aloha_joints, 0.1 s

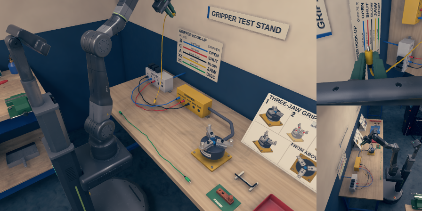R joints -15 16 30 -7 92 98, 579 48 1460, 66 6 -75, -74 -6 -67, 13. Torso joints 405. Base. Camera -210 -913 1764, 47 66 -59, 81 -59 -2
[-0.270, 0.287, 0.532, -0.123, 1.600, 1.705, 0.11, 0.405, 0.000, 0.000, 0.000]

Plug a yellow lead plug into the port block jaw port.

[-0.269, 0.287, 0.532, -0.123, 1.600, 1.705, 0.00, 0.405, 0.000, 0.000, 0.000]
